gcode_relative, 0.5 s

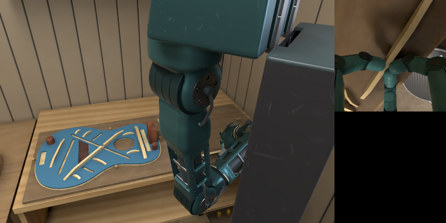R 99 -387 20, 29 -24 -93, -72 59 -37, 5, tips 0 -17 136, 6 4 136, -7 4 135. Base. Camera -124 366 665, 47 -71 -52, -83 -56 0

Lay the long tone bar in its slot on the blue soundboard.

G91 G1 X-0.1 Y-0.1 Z20.0 A0.0 B0.0 C0.0 S0.0
M100 (middle) 0.4 -1.2 0.2
